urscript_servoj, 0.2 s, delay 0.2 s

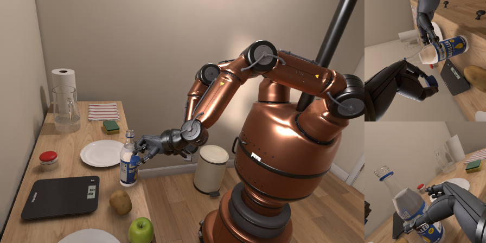R joints 9 93 11 76 0 -76 55, 661 -58 124, 86 50 -13, 50 -86 0, 81, tips 13 -10 103, 18 89 104, 3 90 105, -11 90 102. L joints -31 81 -49 83 -37 -46 -15, 679 48 181, 75 19 -64, -25 97 -1, 14, tips 17 -21 104, 13 -57 105, 5 -37 54, -8 -34 49. Torso joints 262. Camera 789 641 650, -35 -81 -46, -94 32 13
servoj([0.1520, 1.6269, 0.1933, 1.3263, -0.0010, -1.3230, 0.9523]) # right
rq_move(0) # right
set_thumb([0.013, -0.010, 0.103]) # right
set_index([0.018, 0.089, 0.104]) # right
set_middle([0.003, 0.090, 0.105]) # right
set_ring([-0.011, 0.090, 0.102]) # right
servoj([-0.5343, 1.4165, -0.8549, 1.4429, -0.6519, -0.8029, -0.2628]) # left
rq_move(212) # left
set_thumb([0.017, -0.021, 0.104]) # left
set_index([0.013, -0.057, 0.105]) # left
set_middle([0.005, -0.037, 0.054]) # left
set_ring([-0.008, -0.034, 0.049]) # left
set_torso([0.262])

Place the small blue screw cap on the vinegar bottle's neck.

servoj([0.1152, 1.6737, 0.2148, 1.1833, 0.0283, -1.2318, 0.9230]) # right
rq_move(10) # right
set_thumb([0.013, -0.005, 0.104]) # right
set_index([0.018, 0.084, 0.105]) # right
set_middle([0.003, 0.085, 0.105]) # right
set_ring([-0.011, 0.085, 0.102]) # right
servoj([-0.7769, 1.3600, -0.9100, 1.4947, -0.3010, -0.4187, -0.2348]) # left
rq_move(255) # left
set_thumb([0.018, -0.057, 0.086]) # left
set_index([0.019, -0.023, 0.087]) # left
set_middle([0.005, -0.037, 0.053]) # left
set_ring([-0.008, -0.035, 0.048]) # left
